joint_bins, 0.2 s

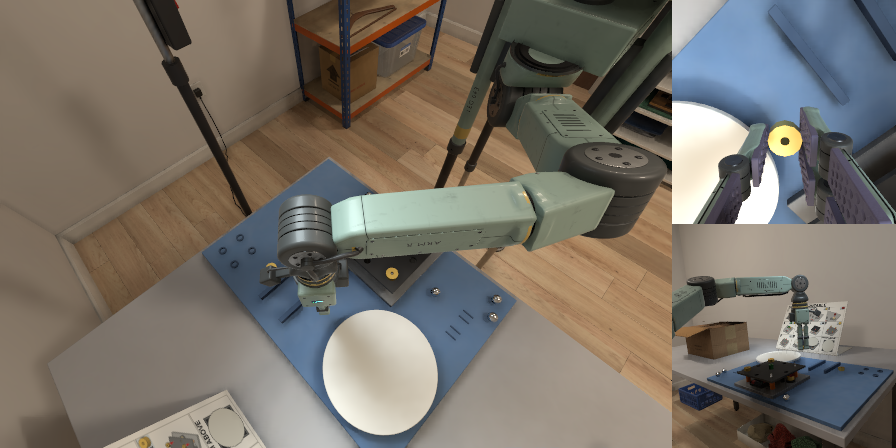R joints -40 111 95 82 69 89 1, 801 -24 107, 0 0 -100, -67 -74 0, 23. Torso joints 555. Base. Camera 894 138 666, -34 -40 -85, -71 70 -4

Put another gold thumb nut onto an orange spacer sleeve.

120 125 116 150 133 131 44 33 128 128 128 128
